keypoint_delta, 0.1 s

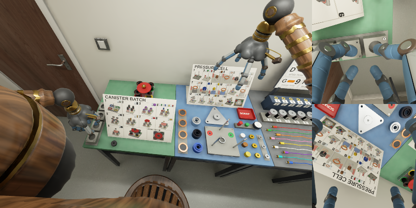R 425 485 541, 0 100 0, -95 0 31, 195, tips 0 -110 179, 109 0 179, 0 109 179, -109 0 179. L -395 746 360, 0 100 1, 51 0 -86, 51, tips 0 38 179, 32 0 179, 0 -32 179, -32 0 179. Base. Camera 1720, 0 82 57, 100 0 0

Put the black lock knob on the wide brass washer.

R500500500500500500500500501t500500500i500500500m500500500r500500500 L537521466499499507499500490t500496499i498500499m500502499r502500499 B500500500
